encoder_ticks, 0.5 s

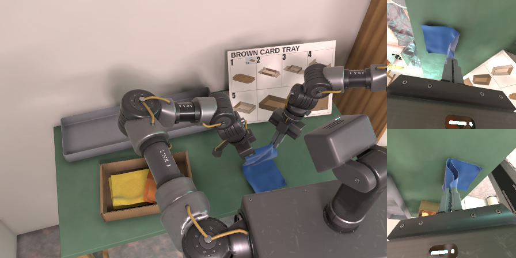R joints 95 22 -109 97 -54 17 39, 499 -71 125, -16 37 -92, -79 -60 -10, 4. L joints 96 21 -108 113 -49 -7 96, 477 28 136, 10 -41 -91, 99 13 5, 2. Torso joints 799. Base. Camera -204 322 1203, 60 -9 -79, -18 -98 -2
3129,2299,812,3155,1435,2241,2497,4,3142,2285,817,3335,1491,1968,3145,2,799,0,0,2048

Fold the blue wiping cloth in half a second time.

3130,2294,810,3206,1415,2163,2581,6,3133,2275,811,3359,1484,1932,3164,0,799,0,0,2048
